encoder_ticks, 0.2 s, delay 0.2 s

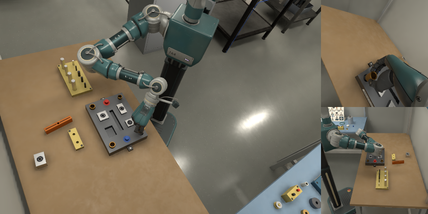R joints 67 31 -85 126 33 -100 94, 450 1 88, 0 1 -100, 99 -11 0, 20, tips 15 28 124, 24 63 125, 6 63 125, -10 43 56, -22 42 51. Torso joints 730. Base. Camera 934 80 980, -58 -4 -81, -37 91 21
2815,2396,1085,3479,2423,906,3120,20,15,28,124,24,63,125,6,63,125,-10,43,56,-22,42,51,730,0,0,2048

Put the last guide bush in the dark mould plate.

2810,2396,1081,3474,2418,911,3119,6,16,39,121,23,59,124,6,56,122,-10,43,55,-21,42,51,730,0,0,2048
